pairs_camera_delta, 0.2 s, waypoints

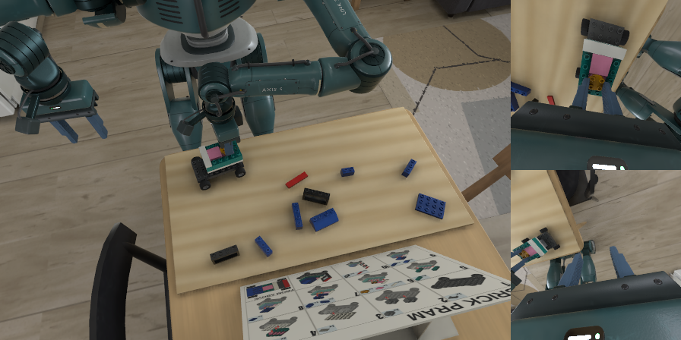R -345 -74 653, 4 51 86, -99 16 -4, 50. L -71 -61 790, 4 51 86, -36 -80 48, 24. Base. Camera 752, -4 -50 -86

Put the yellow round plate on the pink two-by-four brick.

R: position x=+0 y=+1 z=+0 rotation rx=+0.1 ry=+0.0 rz=+0.0 | L: position x=+2 y=+3 z=+7 rotation rx=+0.2 ry=+0.3 rz=-0.2 grip=-11 | base forward=+0 left=+0 turn_left=+0.0
